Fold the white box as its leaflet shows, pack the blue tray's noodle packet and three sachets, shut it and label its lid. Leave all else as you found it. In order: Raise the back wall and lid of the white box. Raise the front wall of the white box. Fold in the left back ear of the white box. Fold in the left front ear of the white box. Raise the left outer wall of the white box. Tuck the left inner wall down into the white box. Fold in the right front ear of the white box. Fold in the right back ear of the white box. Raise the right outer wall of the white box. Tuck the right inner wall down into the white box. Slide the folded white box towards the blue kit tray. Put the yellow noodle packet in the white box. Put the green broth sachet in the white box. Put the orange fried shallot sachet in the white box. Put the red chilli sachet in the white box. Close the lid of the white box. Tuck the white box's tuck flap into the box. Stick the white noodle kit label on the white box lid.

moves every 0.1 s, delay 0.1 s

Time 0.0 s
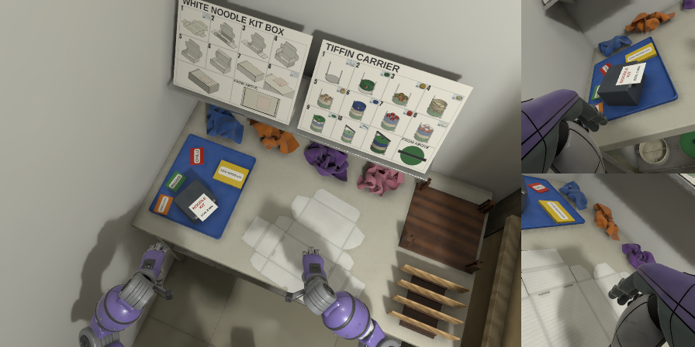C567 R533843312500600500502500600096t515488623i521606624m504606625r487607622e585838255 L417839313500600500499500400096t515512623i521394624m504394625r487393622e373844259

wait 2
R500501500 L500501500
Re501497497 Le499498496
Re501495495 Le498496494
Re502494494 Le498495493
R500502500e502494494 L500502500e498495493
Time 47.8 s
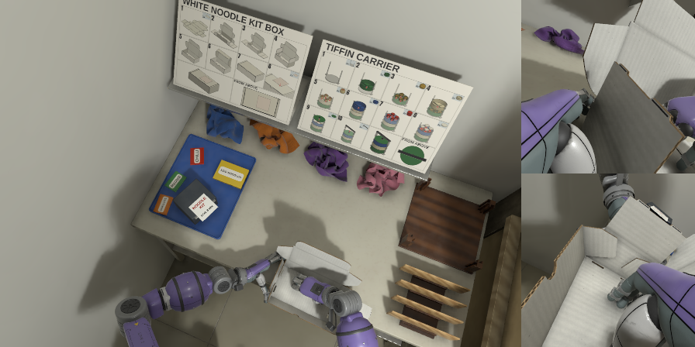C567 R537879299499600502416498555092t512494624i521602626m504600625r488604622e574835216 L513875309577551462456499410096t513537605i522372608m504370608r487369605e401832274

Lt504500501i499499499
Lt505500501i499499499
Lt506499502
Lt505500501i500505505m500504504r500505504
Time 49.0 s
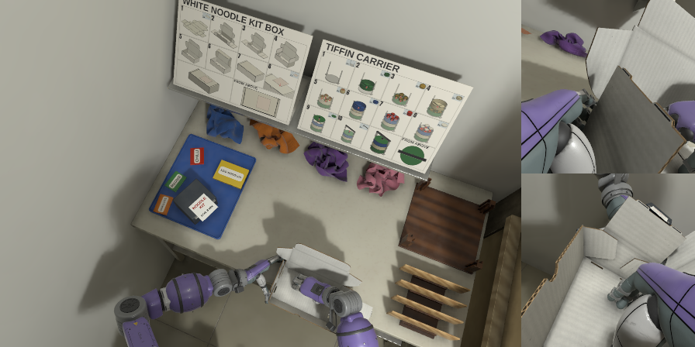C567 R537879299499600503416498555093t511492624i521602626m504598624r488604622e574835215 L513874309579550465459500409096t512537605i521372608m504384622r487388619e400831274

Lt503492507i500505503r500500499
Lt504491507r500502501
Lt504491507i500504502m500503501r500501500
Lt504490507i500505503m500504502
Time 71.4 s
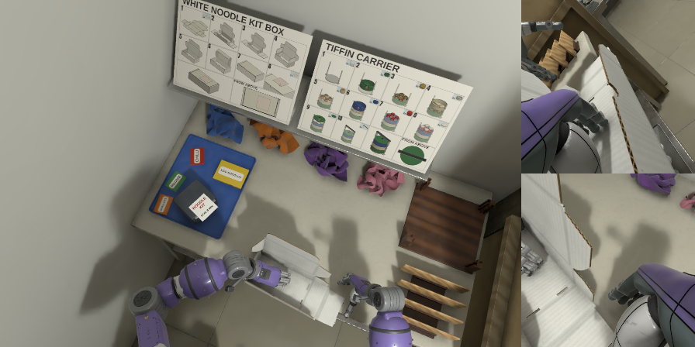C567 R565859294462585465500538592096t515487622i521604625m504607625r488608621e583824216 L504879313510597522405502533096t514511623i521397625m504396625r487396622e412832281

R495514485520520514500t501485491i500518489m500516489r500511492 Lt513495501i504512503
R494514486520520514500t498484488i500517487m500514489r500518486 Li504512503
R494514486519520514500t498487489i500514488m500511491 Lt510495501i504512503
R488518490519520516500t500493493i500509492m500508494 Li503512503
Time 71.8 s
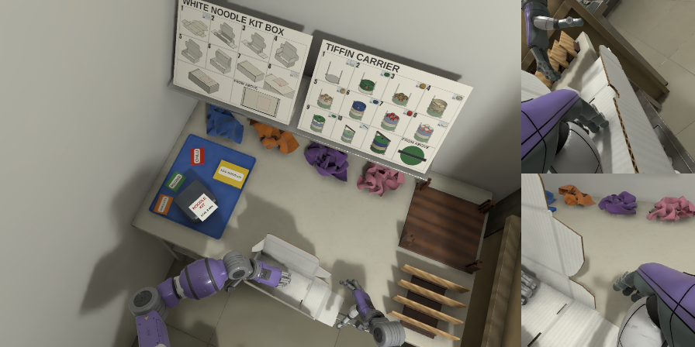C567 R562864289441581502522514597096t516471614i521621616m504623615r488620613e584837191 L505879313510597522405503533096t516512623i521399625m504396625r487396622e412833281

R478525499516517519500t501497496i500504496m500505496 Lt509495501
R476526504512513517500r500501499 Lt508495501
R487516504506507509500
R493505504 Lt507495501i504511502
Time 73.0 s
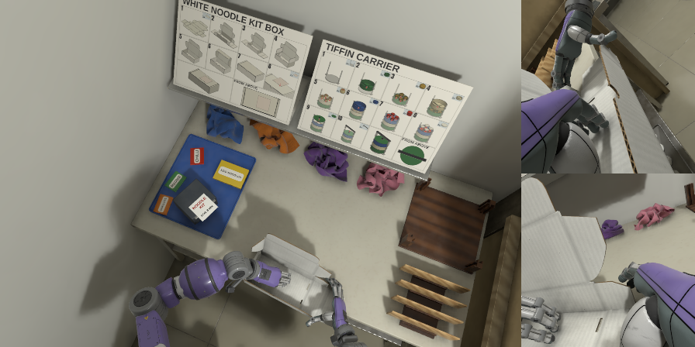C567 R543873294427557537546500589096t515463606i521630607m504631608r488631604e566854179 L504879313510597522405503532096t515511622i521399625m504396625r487396622e412833281

Lt502495501
Lt504495501
Lt501493503i502508502m500503501
R501502501 Lt501479504i500512503m500508501
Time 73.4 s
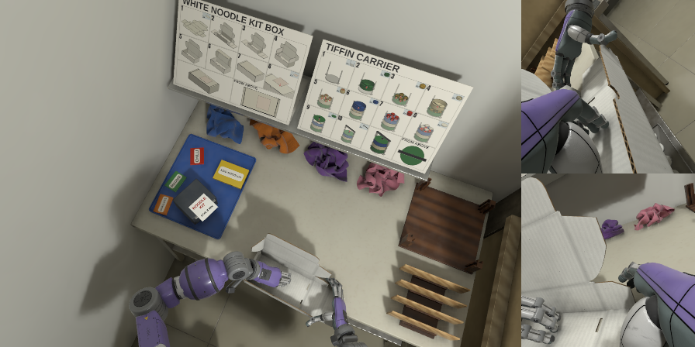C567 R543873294427557537545500589096t515463606i521630607m504631608r488631604e566854179 L504879313510597522405502531096t515511622i521399626m504396625r487396622e412833281

Lt501464503i500520503m500512501
Lt502464503i501519503
Lt503467503i501514502m501505500
R500501502t500502502i500497502m500497502r500498502 Lt505484503i502504501m500497500
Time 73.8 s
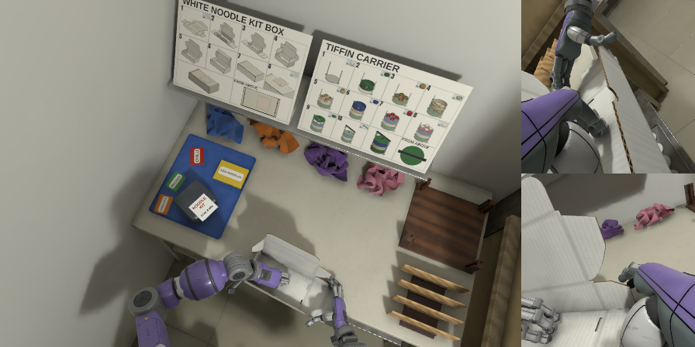C567 R543874293427557537545500589096t515463606i521630607m504631608r488631604e566854179 L505879312509597522405502531085t511504624i519404627m504405626r487396622e412832281

Rt500508508i500491507m500492507r500492507 Lt505498502i502497500m500493500
Rt500512510i500488510m500488510r500488510 Lt505502500i502495499m500493499
Rt500510508i500489509m500488509r500488509 Lt505506499i502494499m500495499
Rt500497498i500488508m500488508r500487509 Lt505508499i502494499m500496500
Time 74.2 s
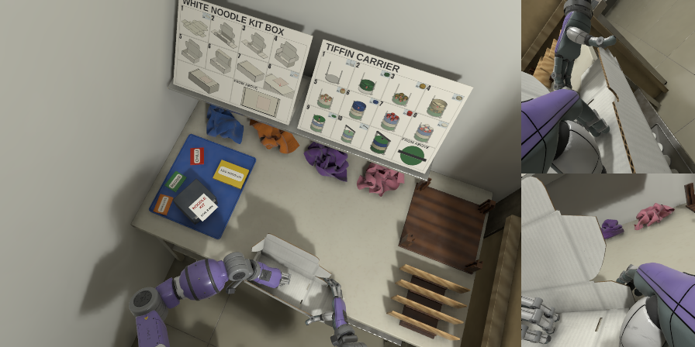C567 R543874294427557537545500589096t515467610i521625611m504626612r488626609e566854179 L504878312509597522405501532076t510496626i519406627m504403626r487396622e412832281

Rt500492493i500502499m500488508r500487508 Lt505509499i502493498m500497500
Rm500488506r500488506 Lt505509499
Ri500505496m500488504r500487503 Lt506509499
Rt500505504i500492504m500499499r500499500 Lt506507499i502495499
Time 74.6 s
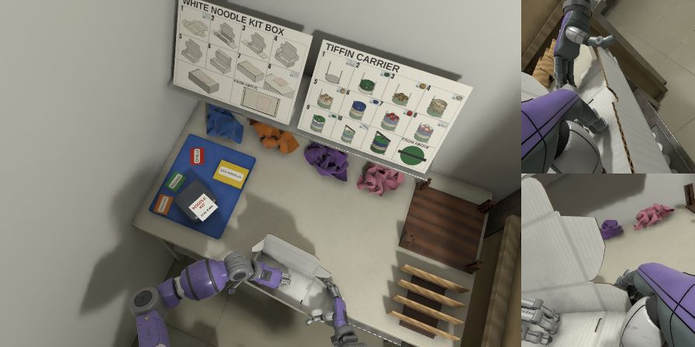C567 R543874294427557538546500589096t515466608i521620616m504610624r488608621e566854179 L505879312509597522405502532086t509501625i518403627m504398626r487396622e412833281

Rt500517511i500483508m500497500r500503499
Rt501529515i499476509m500493500 Li503494499
Rt501530512i499478506m500487501
Rt501524507i499478505m500485502r500500501 Lt505505499
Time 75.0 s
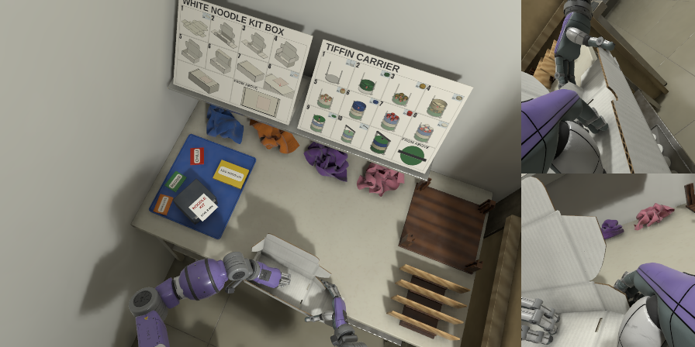C567 R543874294427557538546500589096t515480619i521608622m504605624r488607621e566854179 L504879312510597522405502532090t510504625i518401626m504397626r487396622e412833281

R497501502t500527504i500472504m500483500r500494501 Lm500499500
R494501504t499531501i500475502m500485500r500488501
R488501507i501483500m500490499r500484500
R484501510t501523498i500484495m500486498r500483500
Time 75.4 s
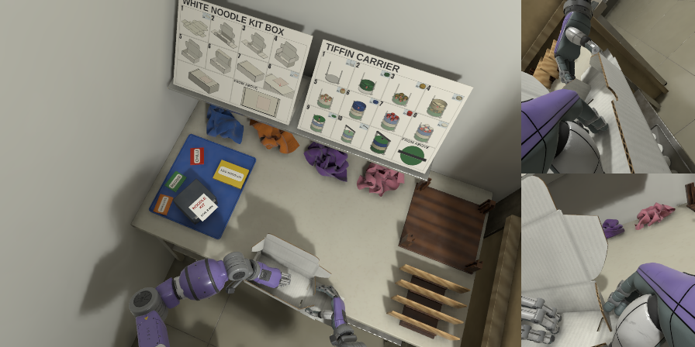C567 R542874294427557537545500589057t516510626i520579628m504585625r488601622e566855180 L504879312510597522405502532091t510505624i519402626m504397626r487396622e412833281

R482500512t502520495i500490496m500491499r500487500
R481500512t502515495i500497498m500496500
R481501512t501500498i501507501m500503501
R482501511t500488502i501511502m500505501
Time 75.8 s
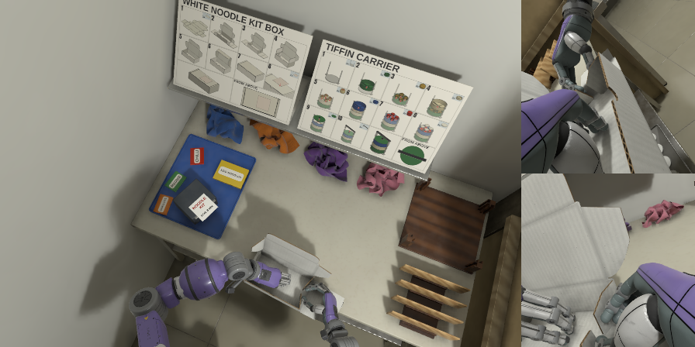C567 R535874298427557537545500589018t516536622i520565623m504573624r488584622e561857184 L504879312510597522405502532091t510505624i519402626m504396626r487396622e412833281

R482501511t499480504i501512502m500506501
R482501511t500483503i500509501
R488501508
R498500503
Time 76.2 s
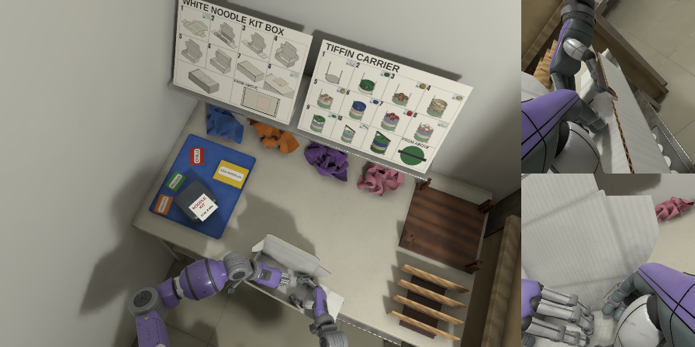C567 R527874302427557537545500589043t515521624i521578626m504579625r488583622e555859188 L504879312510597522405502532091t510505624i519402626m504396626r487396622e412833281

R516500493t500497500m500502500
R535501483t500497500i500501500
R543501477500500499500t500497500
R541499475500500497500t500497500
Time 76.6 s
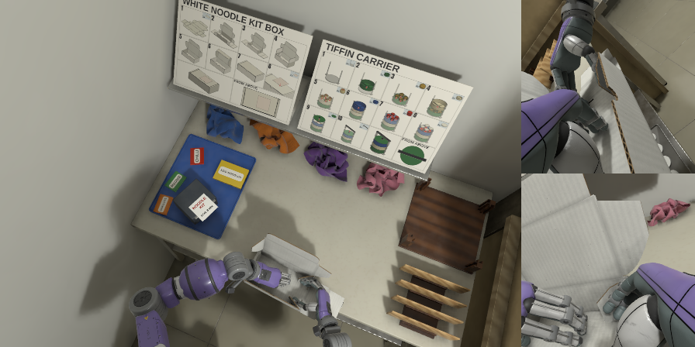C567 R533874299427557538546500589049t515516625i521580626m504581625r488583622e560857185 L504879312510597522405502532092t510505624i519401626m504396626r487396622e412833281

R528496470501501489500r500498500
R512492465502502479500t500497500i500502500m500501500r500500499
R498502509499500504500 L500501501500500500500
Rr500501500
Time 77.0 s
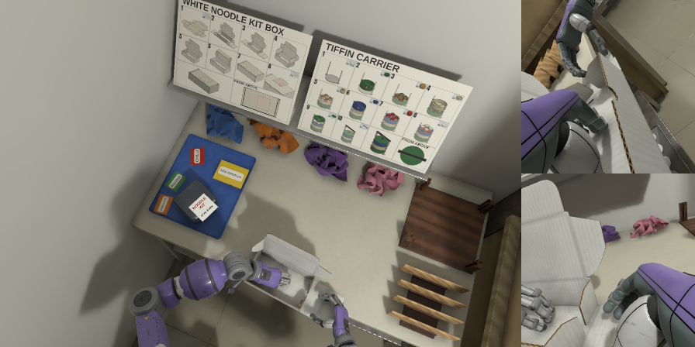C567 R545872285439568540546490588053t515513625i521581626m504581625r488582622e567853170 L504879312510597522405502532092t510506624i519402626m504396626r487396622e412833281

R499503515
hold
hold
R500497490501500493500 L500504499
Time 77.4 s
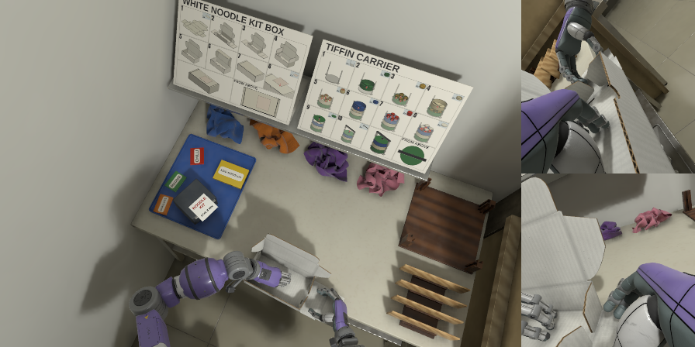C567 R544873292430560538546497589056t515511625i521582626m504582625r488583622e567854177 L504879312510597522405502532096t515509624i521400626m504396626r487396622e412832281

R501494479502501486500 L500507499499500501500
R501492474502502484500 L499509498
R500492475502502484500 L499511498
R500493476502501484500 L499513499499501502500
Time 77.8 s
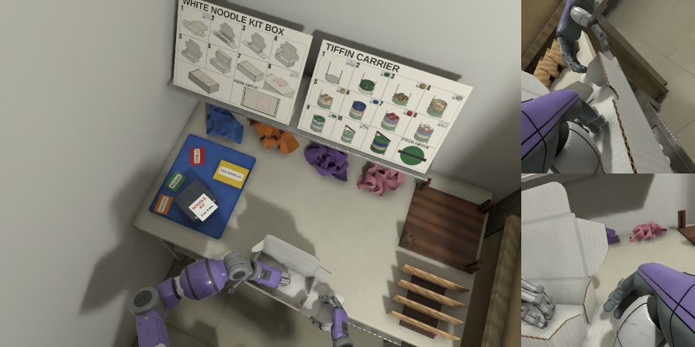C567 R545871284442570541546487588056t515511625i521582626m504582625r488583622e567853169 L504879312510597522405502532096t513510623i520399626m504396626r487396622e412833281

R501493477501501485500 L498515499
R501496486500501491500 L498516499
hold
hold
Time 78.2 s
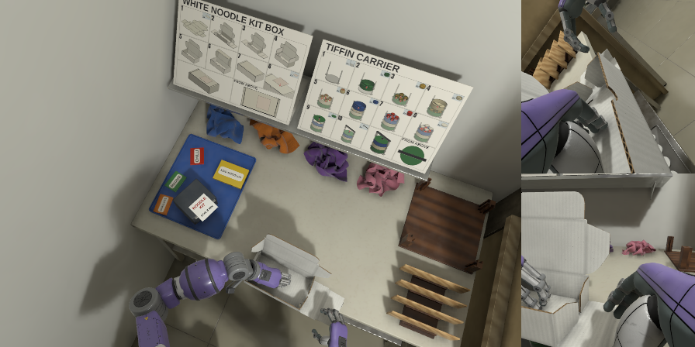C567 R546868275458579544545476586056t515511625i521582626m504582625r488583622e564853160 L504879312510597522405502532096t512510623i519400626m504396626r487396622e412833281

hold
hold
hold
Re505497500
Re517489500
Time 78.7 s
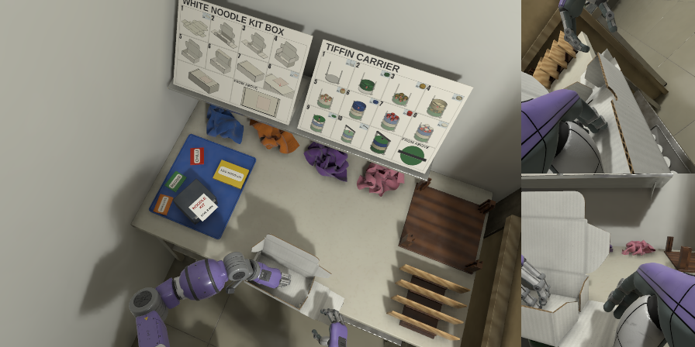C567 R546868275458579544544476586056t515511625i521582626m504582625r488583622e564853160 L504879312510597522405502532096t512510623i519400626m504396626r487396622e412833281

R500501502500500500500e525483501
Re527481502
Re526480503
R497505497501502495500t500494500i500506500m500506500r500505500e508492497
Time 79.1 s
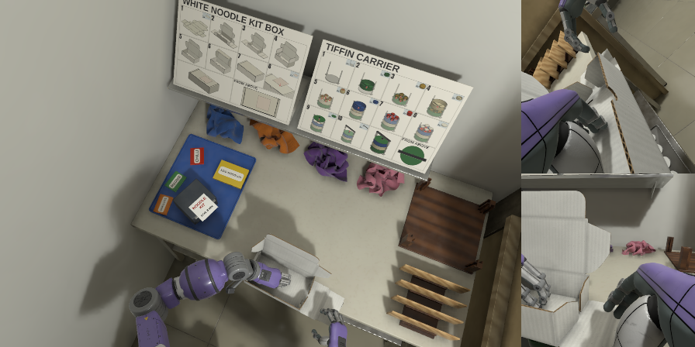C567 R545868275458580544544476586056t515511625i521582626m504582625r488583622e574847161 L504879312510597522405502532096t512510623i519400626m504396626r487396622e412833281

R489512490504505486500t500489500i500511500m500511500r500511500e477514487
R482517485505508480500t500484500i500516500m500516500r500515500e454528479
R482518484505509477500t500483499i500514500m500517500r500516500
R482518485505510476500t500485498i500513498m500515499r500511499
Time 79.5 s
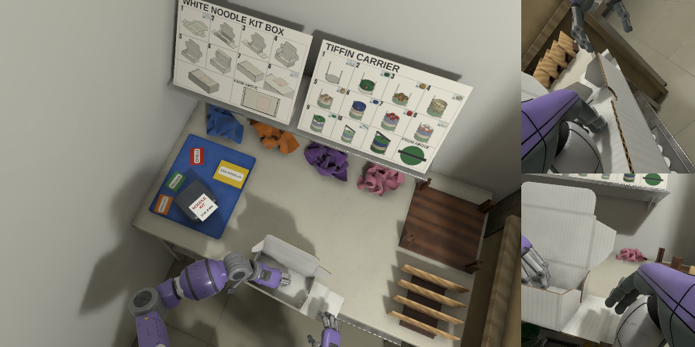C567 R543872272472583549545466583071t515504625i521590626m504590625r488591622e567850156 L505879312510597521405502532096t512510623i519400626m504396626r487396622e412833281

R482519485506510477500i500508498r500509499
R482519484506510477500r500506499
R483519485504509478500e435501482
R485522489504507481500e458499491
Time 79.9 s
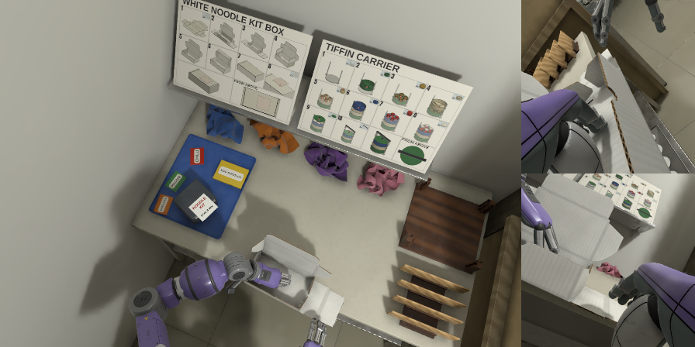C567 R536880264513580559539442571096t515487623i521607624m503607625r488607621e537857145 L504879312510597522405502532096t512510623i519400626m504396626r487396622e412833281

R493526498505503489500e484501501
R499530504505501495500e500504508
R502531506505500497500
R503529508504500498500
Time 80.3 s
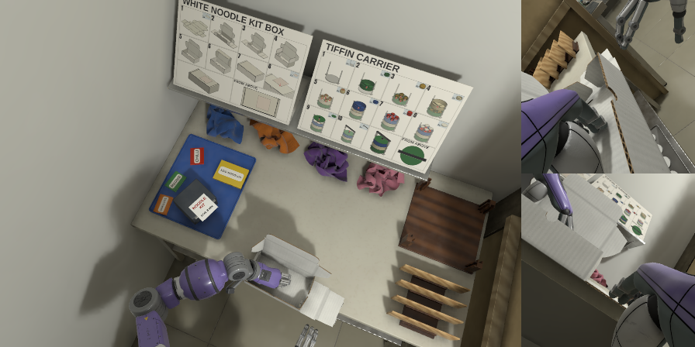C567 R532891261531571563532430564096t515487623i521607624m503607624r488608621e527858144 L504879312510597522405502532096t512510623i519400626m504396626r487396622e412833281

R506524514503500498500
R510516521
R513508525500500500500
R512497523
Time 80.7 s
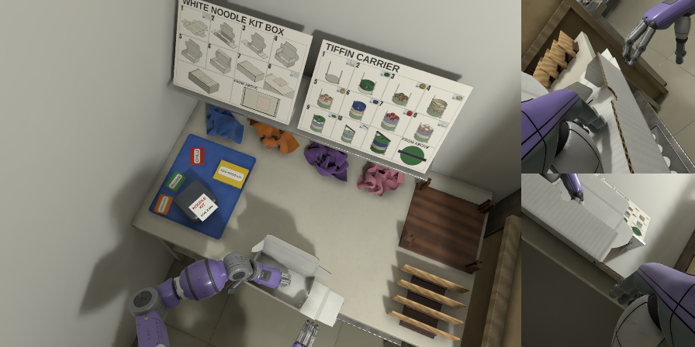C567 R535901267533567567529426560096t515487623i521607624m503607624r488608621e531861153 L504879312510597522405502532096t512510623i519400626m504396626r487396622e412833281

R508483513
R502473504498499501500
R500470501495498503500
R500471501492497504500m501502500e500498492
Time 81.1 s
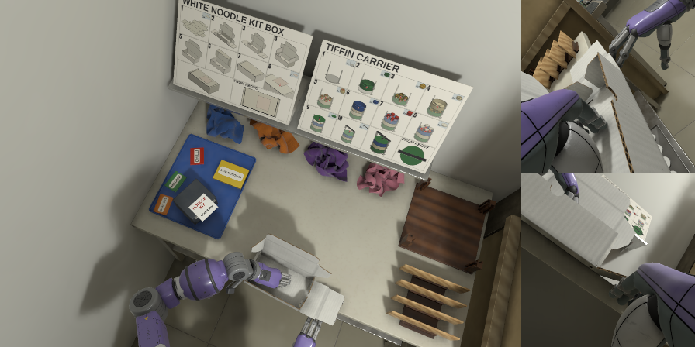C567 R538895273532568566530426561096t515487623i521607624m503606625r488608621e530862155 L504879312510597522405502532096t512510623i519400626m504396626r487396622e412833281

R501473502489493504500m501503500e526498498
R500478502486489505500e547496505
R500481503484486506500e561492515
R500483505482484505500i501503499
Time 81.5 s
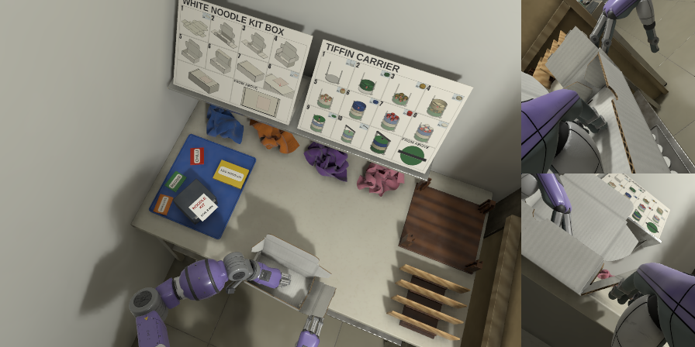C567 R538885273524577559529436572096t515486622i521605624m504608625r488608621e538861154 L504879312510597522405502532096t512510623i519399626m504396626r487396622e412833281

R502484508481481504500m500499500
R503485511481480503500i501503499
R504486514482479502500i501503499
R503487517483479501500
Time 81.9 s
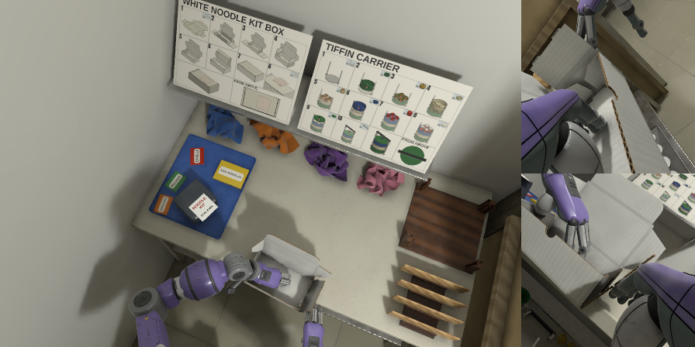C567 R537877275504593538508462592096t515486622i521606624m504608625r488608621e566854167 L505879312510597522405502532096t512510623i519399626m504396626r487396622e412833281

R503490514487484501500
hold
R500500504498498501500i504508497
R499501503i504509496
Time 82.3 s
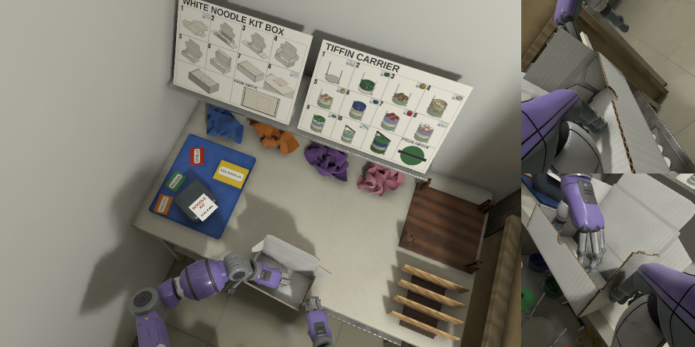C567 R538872278498598521487479597096t515486622i518602625m504607625r488608621e578845180 L505879312510597521405502532096t512511623i519400626m504396626r487396622e412833281

Rt500501500i505509496r500499501
R501504505499501507500t500495497i506518490m500505497r500505497
R506509508496502518500t500490494i507523485m500511493r500508495
R509513509493503525500t503484491i508532476m500511492r500512492
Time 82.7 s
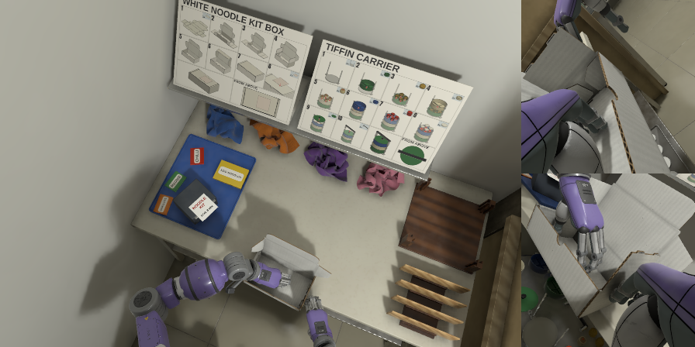C567 R538873278494598520489479597096t515487622i518602625m504608625r488609621e578845180 L505879312510597522405502532096t512511623i518400626m504396626r487396622e412833281

R509514511493504527500t499483488i508528475m500516488r500513491
R508511514494504527500t499486489i507522480r500515489
R508507518495504527500i507514487m500511492
R507504522496505527500r500506494
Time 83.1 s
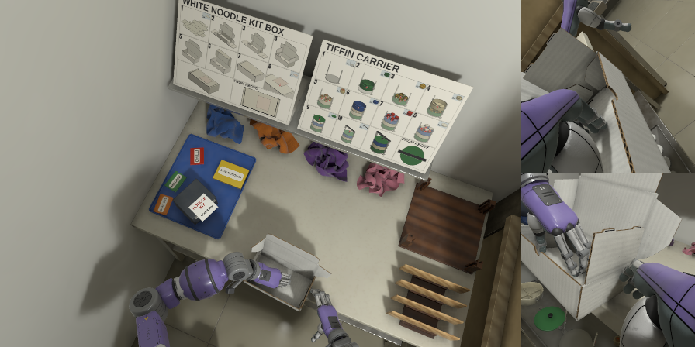C567 R541877282458590512500487599096t514469612i522631601m504625612r488625610e581843181 L505879312510597522405502532096t512511623i518400626m504396626r487396622e412833281

R505501526497505527500i503502500
R504499527497505527500i501500503
R503499527497505527500i499498505
R498500521498507521500i496494508
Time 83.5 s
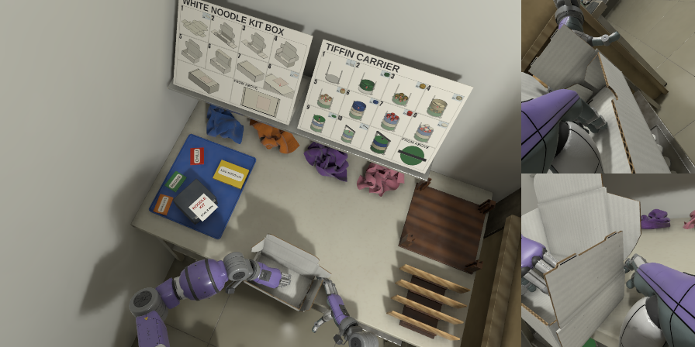C567 R541876292426567511511495599096t515464607i526638597m504631608r487630604e577845188 L505879312510597522405502532096t512511623i518399626m504396625r487396622e412833281

R489501513500510511500i495493508
R484502506500513504500
R484501503500514502500i498496504
R485501502500514501500i499497503
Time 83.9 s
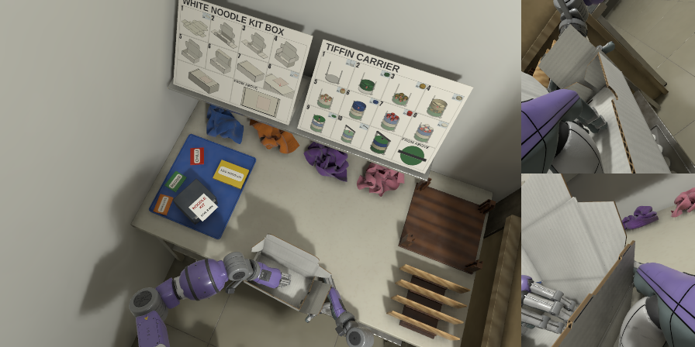C567 R537875298417551522526500597096t515464607i522632605m504631608r487631604e572849190 L505879312510597522405502532096t512511623i518399626m504396625r487396622e412833281

R486500501500514500500
R491500501500511500500i500499501
R497500502t501500499i500501499e494504496
hold
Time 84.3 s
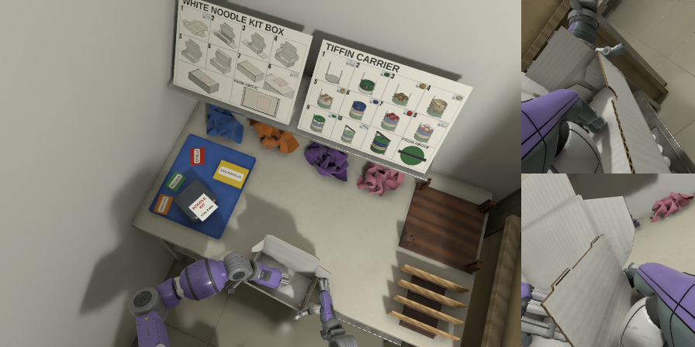C567 R532875299422550538544500590096t514464607i521629608m504631608r487631604e567853184 L504879312510597522405502532096t512511623i518399626m504396625r487396622e412833281

Rt502500499
R500501502i500499501m500499501r500500501
Rt501501501i500493506m500493506r500494506
Ri500488510m500488510r500488510
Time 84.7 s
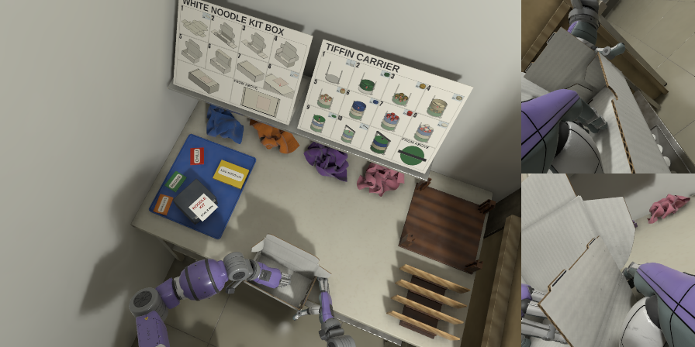C567 R532875299422550538544500590096t514463605i521629608m504630609r487631605e567853184 L505879312510597522405502532096t512511623i518399626m504396625r487396622e412833281

Rm500487509r500487510
Ri501501499m500487509r500487509
R498502501500500500500m500487508r500488508
Rt501504504i500491505m500499500r500497502
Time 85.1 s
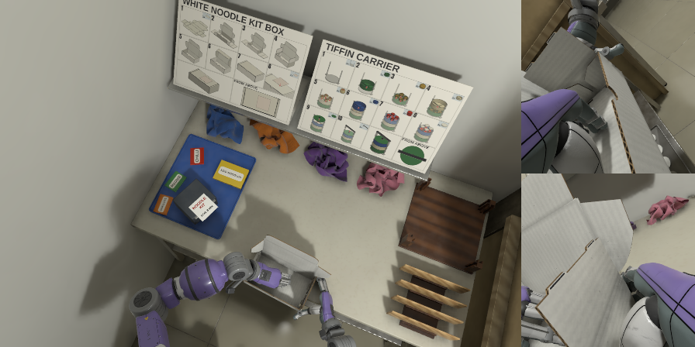C567 R532875299423550539545499589096t514463606i521626612m504618620r487616616e567853184 L505879312510597522405502532096t512511623i518399626m504396625r487396622e412833281

Rt501506505i500489507r500498501
Rt500507506i500489507
Rm500497500r501496501
Ri500492504
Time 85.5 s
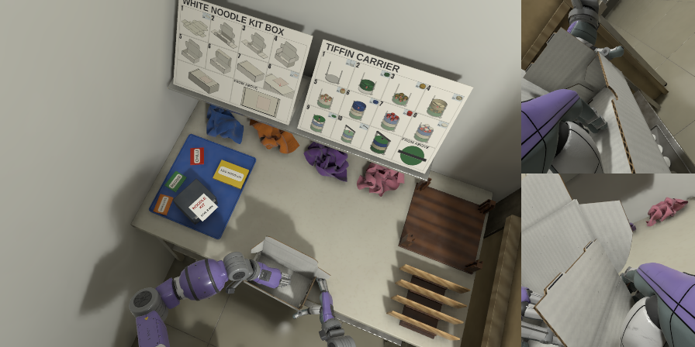C567 R533874299423549540545499589096t515466609i521622614m504618619r487615618e567853184 L505879312510597522405502532096t512511623i518399626m504396625r487396622e412833281

L498515499i502497499
L502500499495503503500t503500500i502496499m500499499r500499499
L508477500489507504500t503505499i503491497m500494498r500494497
L515454498489508502500t502509495i503487494m501490495r500490495
Rt501503502i500496503m500499501r499500500 L516444495494504501500t500511494i501487493m500490495r500490496
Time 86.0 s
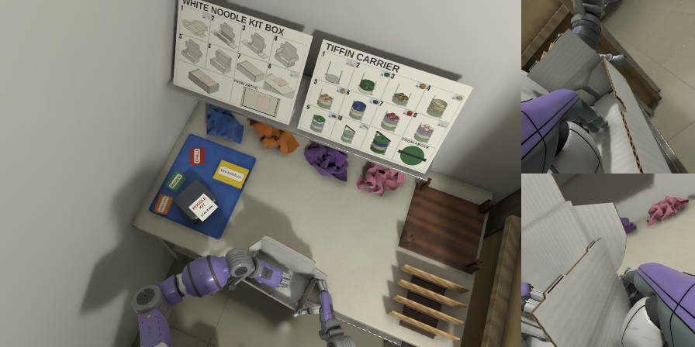C567 R532875299423549540545499589096t514468610i521618616m504616619r488613618e567854184 L505878311508598516406502535096t514510623i520398625m504396625r487396621e415832284

Rt501503502i500497502m500498501 L516443492t500507496m500494497
Rt500498500i500502500m500499502r500499501 L516445491t500503498i500493496
R500500500t500504503i500497502m500494504r500497502 L495518503i500495497
Rt500509506i500492505m500490505
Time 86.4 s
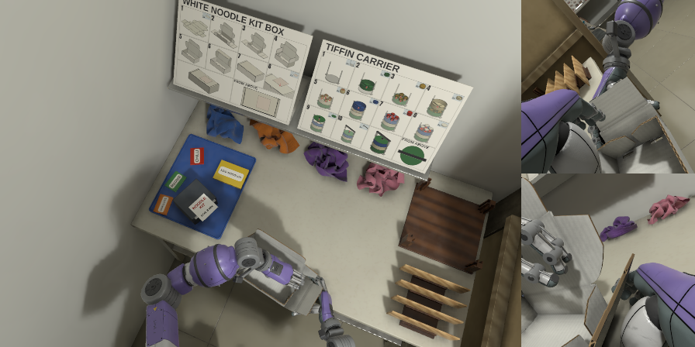C567 R532875299422550539545499589096t515472613i521613619m504613621r487612618e567853184 L513851308507599508408504540096t515521618i521387621m504385620r487385617e423824291

Rt500510506i500489506m500495503r500496502 Li500496497
R500500500t500509505i500495503m500496502r500496502 Li500496497
Rt500509505i500496502m500498501r500496501
Rt500508504m500497500
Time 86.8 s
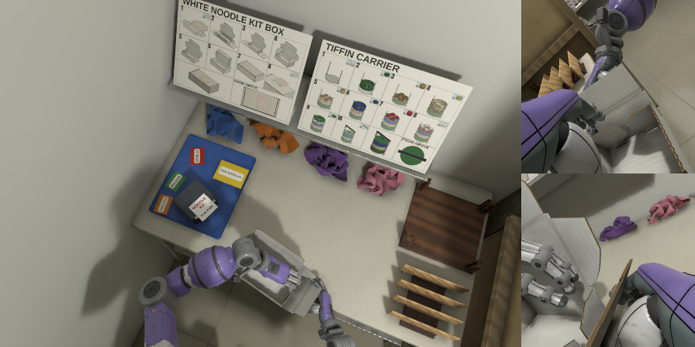C567 R532875299422550539545500589096t515481620i521606624m504607625r488607621e567853184 L510861310508599508408504540096t515521618i521387621m504385620r487385617e420828288

Rt500505502r500498500 L505494497
Rt500506502i500498501m500498500 L519479489
R501501499t501516504i500492503m500495501 L531467483
R501501498t501525504i500487503m500493501 L535462482501500500500
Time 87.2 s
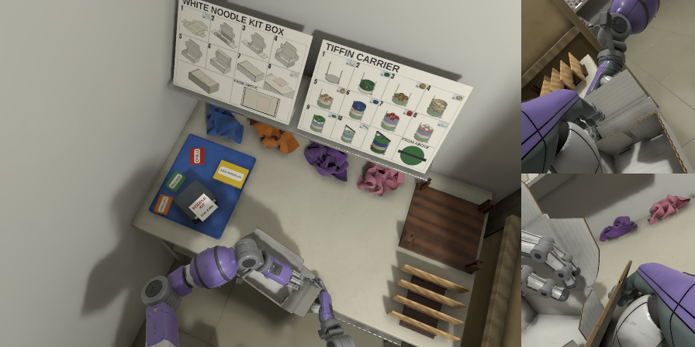C567 R532875299423550539545499589096t515489623i521604625m504603625r488605621e567853184 L513857308507599508408504540096t515521618i521387621m504385620r487385617e423827290

Rt501517503i500491502m500496500 L530479485
Rt500504501i500499501m499500500 L521512489
Rt500492499i500505499m500503500 L507529496
Rt500490499i500506499m500503500 L489521505
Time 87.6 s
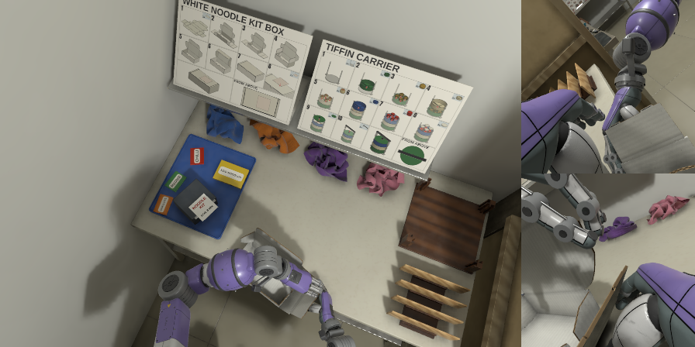C567 R532875299423550539545499589073t515508627i521593628m504598626r488605621e567853184 L526850302507599509408503540096t515521618i521387621m504385620r487385617e435826292

Rt500485497i500508498m500505500 L477510512
Rm500504499 L474506514
L477509512
Rr499499500 L481517510
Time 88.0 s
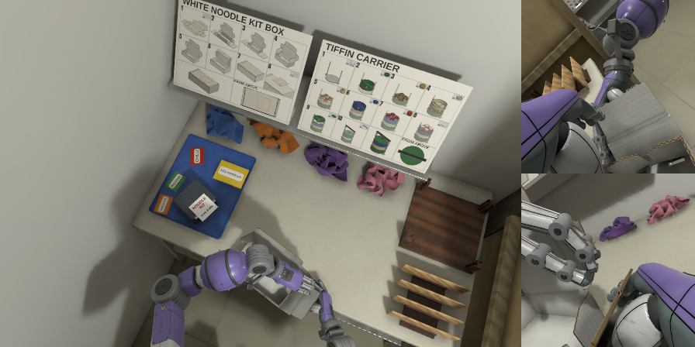C567 R532875299423550539545499589094t515493625i521602626m504603626r488605621e567853184 L519856305508599509408504540096t515521618i521387621m504385620r487385617e427828290

L484523508
Rr499499501 L488526506
L492528504
L496528502e497506495
